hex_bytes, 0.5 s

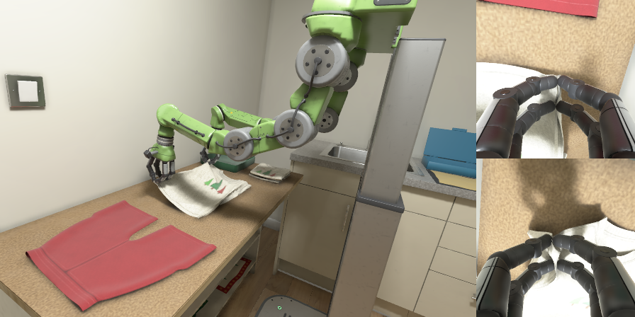R -111 380 1215, -16 98 8, 98 16 -12, 0, tips 18 -10 144, 18 4 142, -18 8 143, -18 -8 143. L -271 376 913, -15 99 8, -87 -17 47, 0, tips 19 9 144, 18 -5 142, -18 -7 143, -18 8 143. Base. Camera 466, 3 28 96, 100 -10 0

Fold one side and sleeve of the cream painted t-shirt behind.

87F6BA5E6A408C78FEFFF8008008008008008008008008008008008007FA96D5C859C800801FFF800800800800800800800800800800800800800800800
